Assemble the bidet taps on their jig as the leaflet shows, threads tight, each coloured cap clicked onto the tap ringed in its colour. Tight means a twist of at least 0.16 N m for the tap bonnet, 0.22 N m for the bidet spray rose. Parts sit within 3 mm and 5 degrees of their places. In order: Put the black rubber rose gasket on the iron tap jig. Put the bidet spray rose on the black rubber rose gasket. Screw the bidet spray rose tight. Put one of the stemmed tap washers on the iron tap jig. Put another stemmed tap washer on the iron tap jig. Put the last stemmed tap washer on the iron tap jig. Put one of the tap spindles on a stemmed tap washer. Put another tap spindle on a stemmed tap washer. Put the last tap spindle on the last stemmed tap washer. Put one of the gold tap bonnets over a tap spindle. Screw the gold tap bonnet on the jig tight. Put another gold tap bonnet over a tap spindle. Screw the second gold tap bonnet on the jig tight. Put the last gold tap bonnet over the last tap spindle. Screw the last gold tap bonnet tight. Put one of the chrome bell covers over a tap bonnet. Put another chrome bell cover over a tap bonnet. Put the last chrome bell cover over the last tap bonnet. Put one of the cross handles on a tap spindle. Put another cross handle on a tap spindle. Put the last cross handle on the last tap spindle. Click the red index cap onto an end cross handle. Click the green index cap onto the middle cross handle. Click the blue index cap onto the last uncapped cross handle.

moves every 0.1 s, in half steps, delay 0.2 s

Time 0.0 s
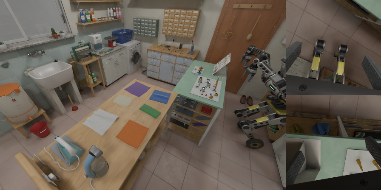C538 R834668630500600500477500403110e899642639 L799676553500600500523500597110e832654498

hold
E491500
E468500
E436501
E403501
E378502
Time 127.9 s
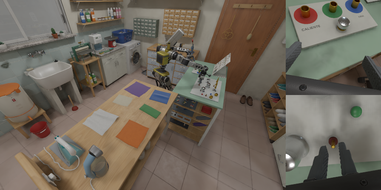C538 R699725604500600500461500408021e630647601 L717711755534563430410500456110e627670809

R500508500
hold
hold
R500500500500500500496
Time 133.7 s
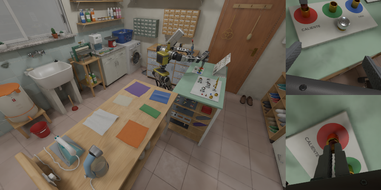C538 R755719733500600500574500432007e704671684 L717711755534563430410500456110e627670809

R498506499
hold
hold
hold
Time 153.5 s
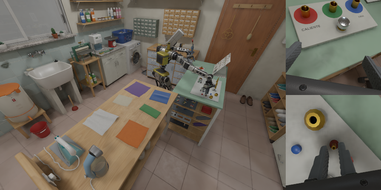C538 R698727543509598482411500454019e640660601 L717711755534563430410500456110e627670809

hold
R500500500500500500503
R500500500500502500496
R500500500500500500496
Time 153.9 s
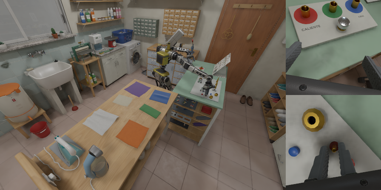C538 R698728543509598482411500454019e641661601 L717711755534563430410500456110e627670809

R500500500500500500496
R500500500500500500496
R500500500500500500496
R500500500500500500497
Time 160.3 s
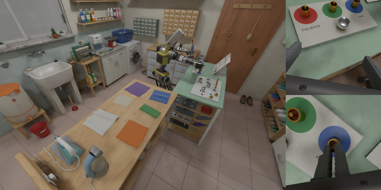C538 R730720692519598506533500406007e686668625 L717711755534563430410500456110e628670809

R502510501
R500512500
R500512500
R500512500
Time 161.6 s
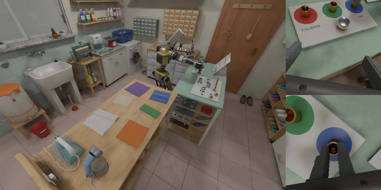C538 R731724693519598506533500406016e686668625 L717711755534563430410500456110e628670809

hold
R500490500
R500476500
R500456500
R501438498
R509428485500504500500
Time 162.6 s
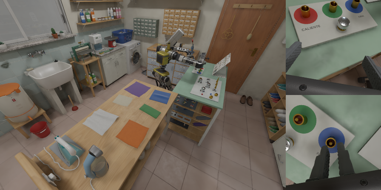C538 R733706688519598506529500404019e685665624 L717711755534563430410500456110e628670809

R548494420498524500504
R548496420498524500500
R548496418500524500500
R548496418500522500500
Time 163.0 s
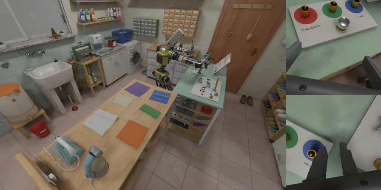C538 R743703671519598502512500401023e682663620 L717711755534563430410500456110e628670809

R546494419500522500505
R544494419500524500500
R544494421498524500500
R545494423498522500500
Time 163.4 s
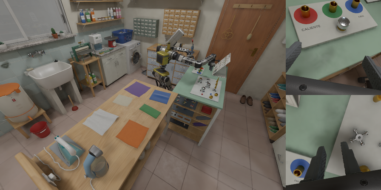C538 R752702655518598500497501400028e681663620 L717711755534563430410500456110e627670809

R545496423500522500504
R544500421500524500500
R543504425498524500500e531498532
R535520442498518500500
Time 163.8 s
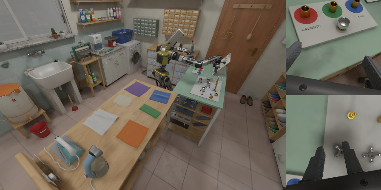C538 R763701635517599497477501403032e686664624 L717711755534563430410500456110e627670809

R527534458498510499500
R517548477498506499500
R509554494500502498504
R502554501
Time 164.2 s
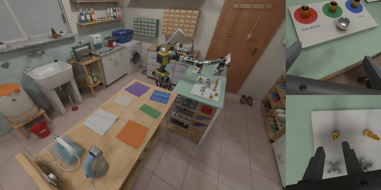C538 R769705624516599495466500406032e690664629 L717711755534563430410500456110e627670809

R500550502500500500497
R500538500
R500524500
hold
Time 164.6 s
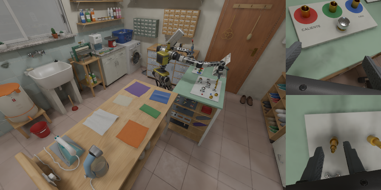C538 R770717623516599494465500406033e689667629 L717711755534563430410500456110e627670809

R500502500
hold
hold
hold
hold
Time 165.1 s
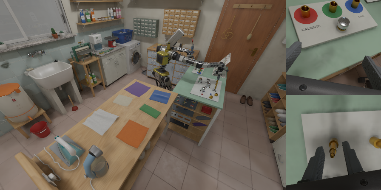C538 R770720623516599494465500406033e689668629 L717711755534563430410500456110e627670809

R502508500500500500495
R502516500
R502518501500500500495
R502516501500500500495
R502510500500500500496
R500504500
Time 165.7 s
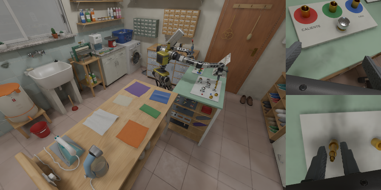C538 R771723623516599494465500406023e690669630 L717711755534563430410500456110e628670809

hold
R500500500500500500495
R500500500
R500500500500500500495
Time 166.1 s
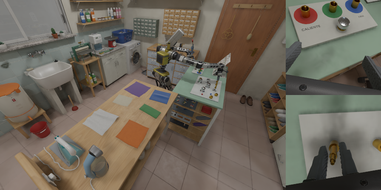C538 R771724623516599494465500406017e690669630 L717711755534563430410500456110e628670809

hold
R500500500500500500497
hold
R500500500500500500497
R500500500500500500497
R500500500500500500497
R500500500500500500497
R500500500500500500497
R500498500
R498488500
R498474500
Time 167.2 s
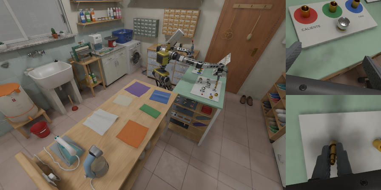C538 R771724623516599494465500406012e690669630 L717711755534563430410500456110e628670809

R499454502
R498438507500498500497
R486438528500490500500
R471450550500482500500
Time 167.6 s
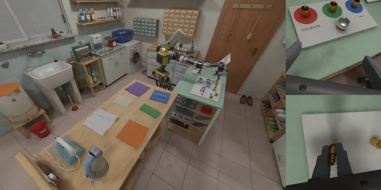C538 R770717624516599494465500406012e690666629 L717711755534563430410500456110e628670809

R459470566500476500500
R453486576500474500500
R450492580500472500500
R452492580500472502500
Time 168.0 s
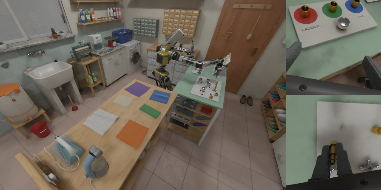C538 R764708635517598496479500402012e684664622 L717711755534563430410500456110e628670809

R454492581500472502500
R459494584500470502500
R465496589502470501500
R471496592502470501500
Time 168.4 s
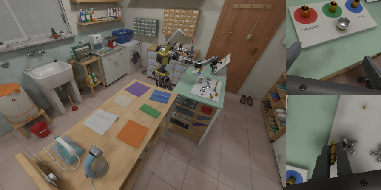C538 R754706653517598499500499400012e681663620 L717711755534563430410500456110e628670809

R479496590500470500500
R485494588500472500500
R494494590500474500500e535508541
R500496593500474500500
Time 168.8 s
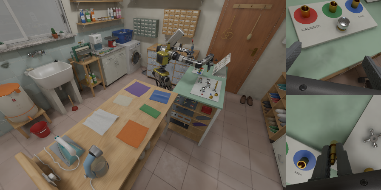C538 R748705672517598503523499403012e686666625 L717711755534563430410500456110e628670809

R509498595500474502500
R513500594500474502500
R515498593502474500500
R516496591501474498500
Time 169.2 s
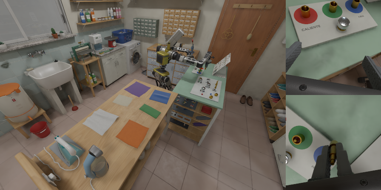C538 R749704693515599507542500409012e695668639 L717711755534563430410500456110e628670809

R518496590500476498500
R518500590500476500500
R518500588500474500500
R515498585500476500500
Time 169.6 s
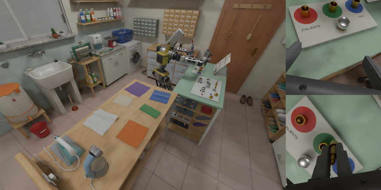C538 R752704713514599509558500419012e702669656 L717711755534563430410500456110e628670809

R512502573502480500500
R508510558501482498500
R504524534
R502534516500496500500
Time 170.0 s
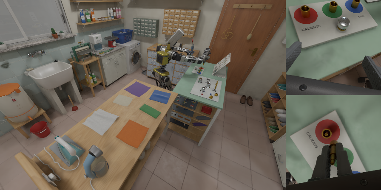C538 R756704730511599512571500430012e704668671 L717711755534563430410500456110e628670809

R501534506
R500526502
R500514500
hold
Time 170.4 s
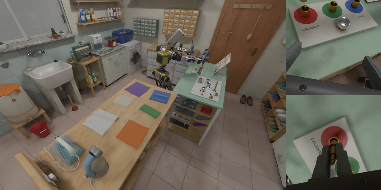C538 R756710734511599512574500433012e704670673 L717711755534563430410500456110e627670809

hold
hold
R498500499
R496502499
R494504500
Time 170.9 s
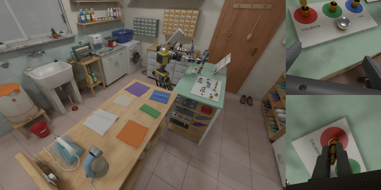C538 R756712734511599512574500432012e704671672 L717711755534563430410500456110e627670809

R496504499
hold
R498500500
hold
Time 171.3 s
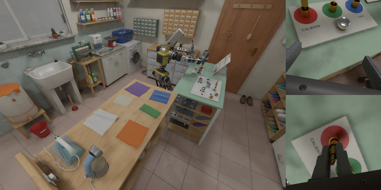C538 R755713734511599512574500432012e704672672 L717711755534563430410500456110e627670809

hold
R502502500
R502506500
R500508500
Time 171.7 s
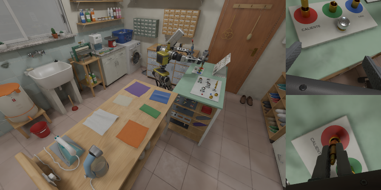C538 R755713734511599512574500432012e704672672 L717711755534563430410500456110e627670809

R500508500
R500506500
R500506500
hold
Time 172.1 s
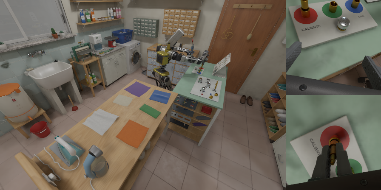C538 R755715734511599512574500432012e704672672 L717711755534563430410500456110e627670809

hold
hold
R502502501
R502506501
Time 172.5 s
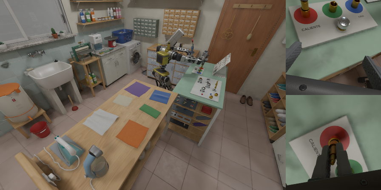C538 R755716734511599512574500432012e704673671 L717711755534563430410500456110e628670809

R502508501
R500510500
R500510500
R500512498
